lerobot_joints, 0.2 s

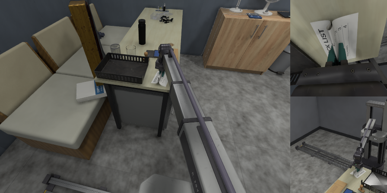R joints -17 168 209 0 -90 27, 792 229 787, 0 0 -100, -17 -99 0, 6. Torso joints 500. Camera 32 187 1380, 66 14 -74, 21 -98 0
{"j1.pos": -17.1, "j2.pos": 167.6, "j3.pos": 209.0, "j4.pos": 0.0, "j5.pos": -90.0, "j6.pos": 26.7, "grip.pos": 6, "t1.pos": 500.2}

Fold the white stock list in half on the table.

{"j1.pos": -17.1, "j2.pos": 167.6, "j3.pos": 209.0, "j4.pos": 0.0, "j5.pos": -90.0, "j6.pos": 26.7, "grip.pos": 7, "t1.pos": 500.2}
